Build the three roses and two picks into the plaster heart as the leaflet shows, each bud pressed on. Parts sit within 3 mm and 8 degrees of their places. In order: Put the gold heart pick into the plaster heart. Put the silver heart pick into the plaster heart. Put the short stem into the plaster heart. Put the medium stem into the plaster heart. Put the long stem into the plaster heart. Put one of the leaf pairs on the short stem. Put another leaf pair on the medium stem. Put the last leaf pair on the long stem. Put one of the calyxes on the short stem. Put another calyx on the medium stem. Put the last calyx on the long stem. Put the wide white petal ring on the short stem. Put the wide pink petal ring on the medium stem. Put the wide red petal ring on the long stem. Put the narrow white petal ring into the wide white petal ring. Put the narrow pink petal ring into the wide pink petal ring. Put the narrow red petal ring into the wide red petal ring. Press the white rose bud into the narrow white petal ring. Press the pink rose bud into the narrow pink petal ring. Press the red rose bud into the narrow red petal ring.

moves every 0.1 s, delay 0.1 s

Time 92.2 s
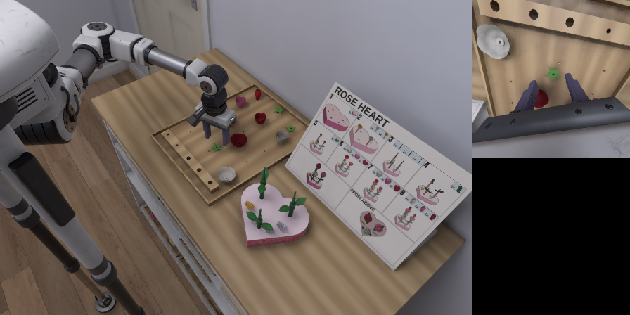C549 R487704435500600500413500549054e404638471

R500521504
R500523502
R500520500
R501514499
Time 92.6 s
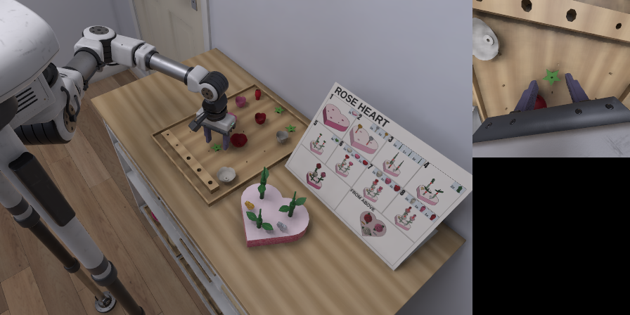C549 R487712437500600500413500549054e404642471

R500507499
hold
hold
R500500500501500500460
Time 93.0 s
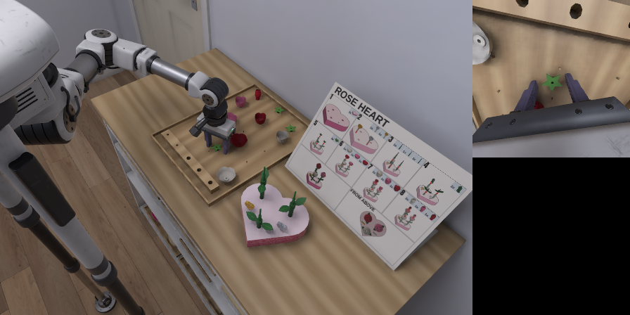C549 R487716436500600500413500549054e404643470

R500500500501500500460
R500500500500500500460
hold
R500500500500500500460
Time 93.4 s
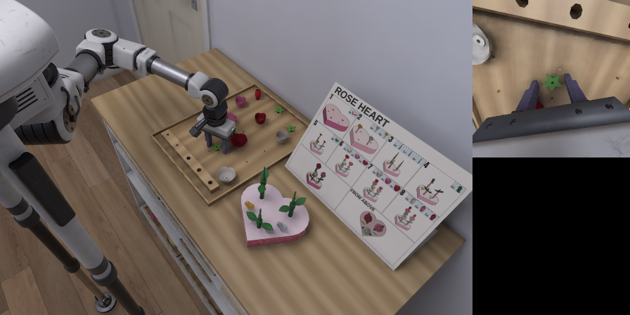C549 R487716436500600501413500549043e404643470

R500500500500500500490
R500500500500500500490
R500500500500500500490
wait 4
R500490500
R501480498
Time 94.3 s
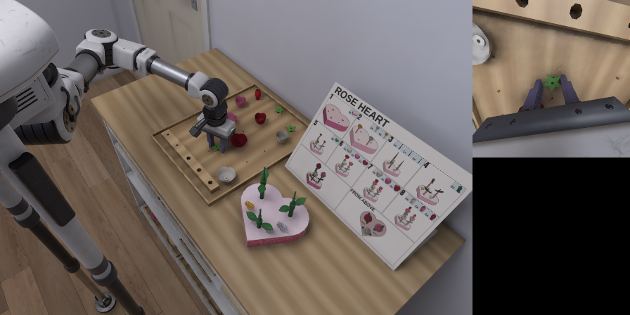C549 R487716436500600501413500549035e404643470

R504471488
R508469475e518490499
R511470463500502501500
R513474457
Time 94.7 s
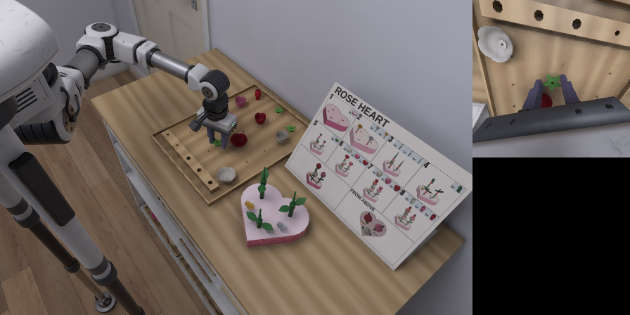C549 R488705431500600501413500549035e408639471

R513476454500502500500
R514477453499503500500
R514478453499503500500
R515479453500502500500
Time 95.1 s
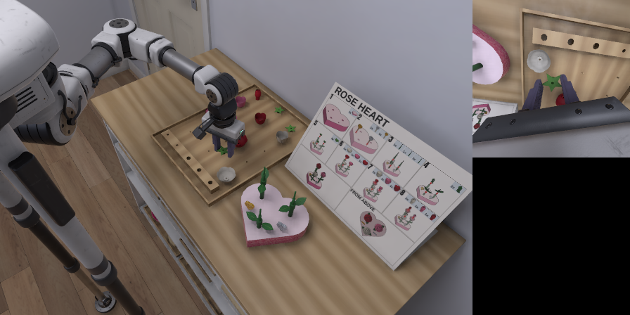C549 R494694412500600501414499552035e424634468

R516480453500502500500
R517481453499502500500
R519482453499502500500e544494476
R521483453500503500500e545494472
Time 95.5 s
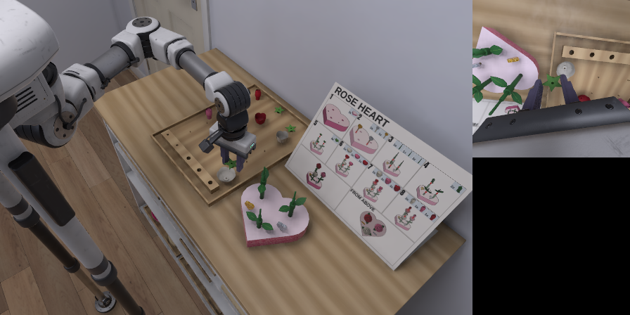C549 R501686392499600501416499554035e443630461

R524485454500503499500
R525488455
R527494458499502500500
R528501463
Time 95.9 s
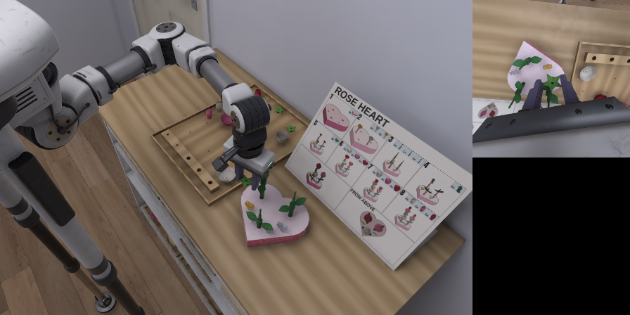C549 R511679373500600501418499557035e461626448

R521508475500501499500
R511511486
R504508495
hold
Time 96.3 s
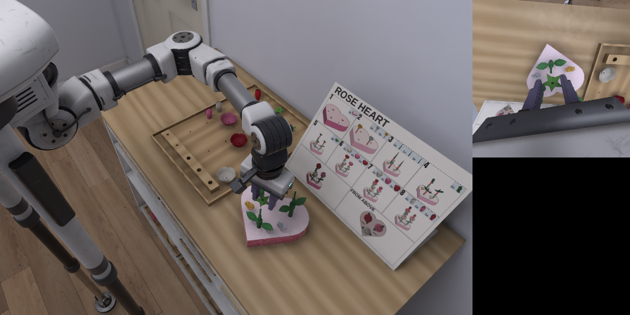C549 R519682361500600501419500558035e471627437

hold
hold
R499501500
R497501498
R495501497
